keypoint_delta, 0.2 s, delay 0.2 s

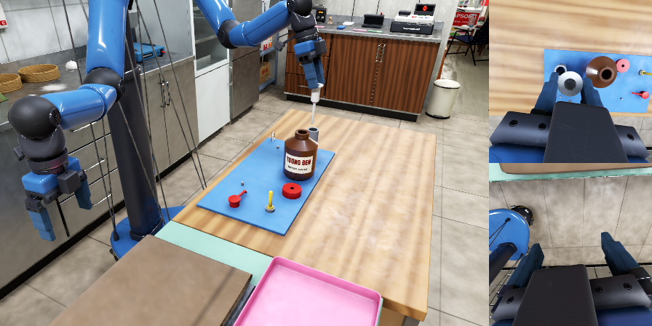R -364 456 559, 0 100 0, -32 0 -95, 94. L 218 306 1017, 28 94 -20, -56 -1 -83, 38. Base. Camera 578, 0 50 87, 100 -1 0

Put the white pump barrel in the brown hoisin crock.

R500500499499501501499501501 L465466432505500509493500492 B500500500
